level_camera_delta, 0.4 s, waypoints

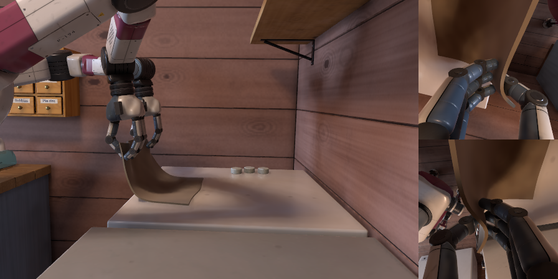R -197 139 846, 13 99 -1, 99 -13 -6, 2, tips 0 -20 144, 23 -5 145, 0 0 146, -23 -5 144. L -183 140 1055, 14 99 -1, -99 14 -4, 3, tips 0 21 144, 23 6 144, 0 0 146, -23 7 142. Camera 262, 0 12 99, 100 -2 0

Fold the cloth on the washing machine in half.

R508504498500500503498t500519492i500493496m500487493r500492496 L509504501500500500497t500480491i500506497m500512494r500502499
